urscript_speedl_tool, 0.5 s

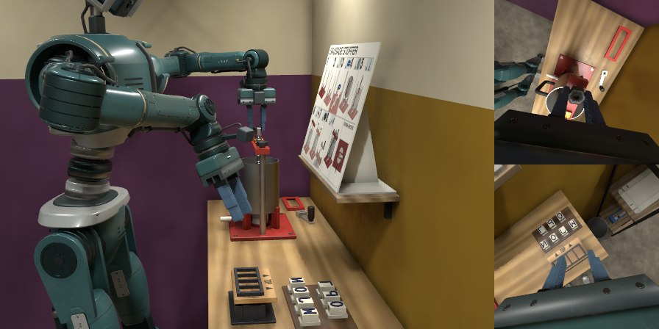R -15 300 1024, 40 91 -13, -32 0 -95, 40. L 27 226 1693, 0 100 0, 98 0 21, 27. Base. Camera 1326, 0 20 98, 100 1 0

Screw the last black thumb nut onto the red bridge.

speedl(in_tool([0.000, 0.000, 0.000, 0.00, 0.00, 0.00]), a=5) # right
rq_move(161) # right
speedl(in_tool([0.000, -0.001, 0.011, 0.00, 0.00, 0.00]), a=5) # left
rq_move(255) # left
set_base([0.000, 0.000, 0.000])
